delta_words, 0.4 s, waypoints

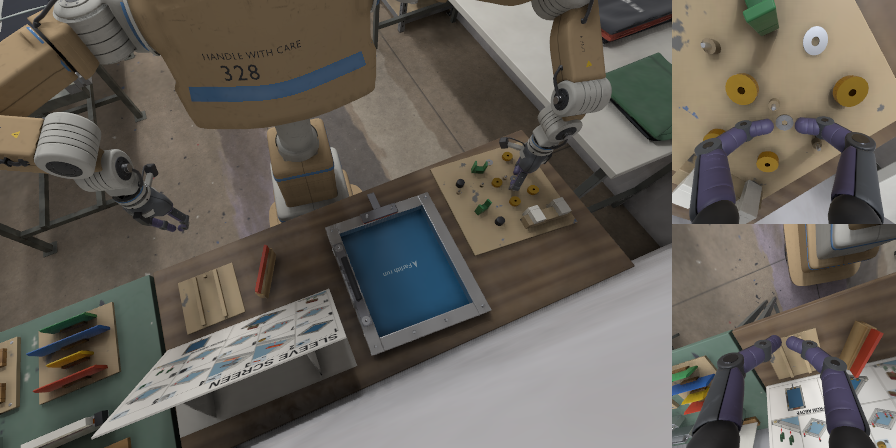R -419 674 308, 0 100 0, 100 0 0, 4, tips 0 -11 146, 0 10 146. L 444 830 497, 0 100 0, 42 0 91, 22, tips 0 20 130, 0 -19 131. Base. Camera 836, -6 91 41, 100 7 0

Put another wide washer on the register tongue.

R right 0 tipaway 0 open 1i500500500 L down 3 near 1 tipaway 0 close 10t500496501i500507500 B500500500
